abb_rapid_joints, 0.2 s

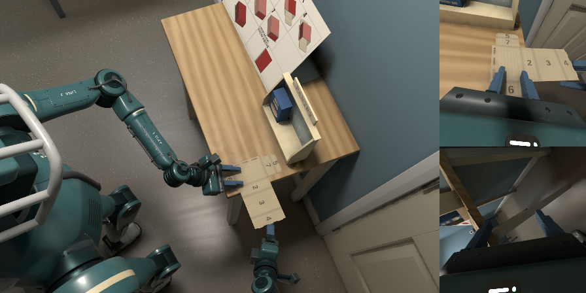R joints 11 62 -43 90 107 -22 -151, 461 -301 754, 55 53 -64, -47 -44 -77, 92. L joints 58 9 -102 90 -2 -58 -94, 487 -110 817, 74 -39 -55, -47 -88 -1, 34. Torso joints 410. Base. Camera 254 -328 1935, 21 28 -94, 81 -59 0
T_ROB_R: MoveAbsJ [11.1,61.5,-43.4,90.4,107.1,-22.5,-150.5], vmax, fine, tool0;
T_ROB_R: g_MoveTo 91.8;
T_ROB_L: MoveAbsJ [58.1,8.8,-101.6,89.8,-1.6,-58.0,-94.1], vmax, fine, tool0;
T_ROB_L: g_MoveTo 33.6;
Set_torso [409.6];
Set_base [0.0,0.0,0.0];

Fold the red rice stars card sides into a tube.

T_ROB_R: MoveAbsJ [14.2,65.2,-45.7,95.6,101.8,-21.9,-141.0], vmax, fine, tool0;
T_ROB_R: g_MoveTo 92.0;
T_ROB_L: MoveAbsJ [58.0,8.6,-101.9,89.0,-0.7,-57.8,-94.5], vmax, fine, tool0;
Set_base [0.0,-0.2,0.0];
